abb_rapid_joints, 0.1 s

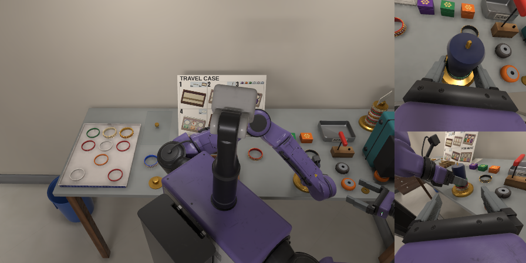R joints 82 45 73 60 152 92 -138, 584 -179 877, -8 98 -21, 100 8 0, 94. L joints 108 -15 48 79 -73 -96 -18, 560 -6 825, 61 48 -64, 62 -79 0, 66. Torso joints 670. Base. Camera -271 -296 1858, 44 55 -71, 76 -65 -2
T_ROB_R: MoveAbsJ [81.9,44.7,72.9,59.6,152.0,91.5,-137.8], vmax, fine, tool0;
T_ROB_R: g_MoveTo 94.0;
T_ROB_L: MoveAbsJ [108.4,-14.8,47.9,78.6,-73.2,-96.4,-18.2], vmax, fine, tool0;
T_ROB_L: g_MoveTo 65.5;
Set_torso [670.5];
Set_base [0.0,0.0,0.0];

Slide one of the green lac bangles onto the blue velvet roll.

T_ROB_L: MoveAbsJ [107.7,-15.2,47.4,78.3,-73.5,-95.9,-17.9], vmax, fine, tool0;
T_ROB_L: g_MoveTo 64.6;
Set_base [0.1,0.0,0.0];
